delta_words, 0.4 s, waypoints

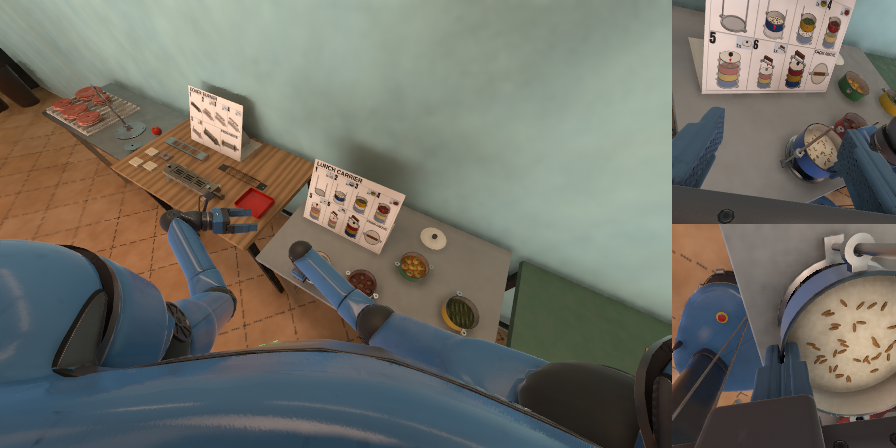R -112 867 313, 0 100 1, 53 -1 85, 4. L -309 671 454, 84 43 33, 48 -31 -82, 94. Base. Camera 1758, 0 84 54, 100 0 0

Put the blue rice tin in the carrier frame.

R down 15 tipaway 0 close 4 L right 0 B500500500
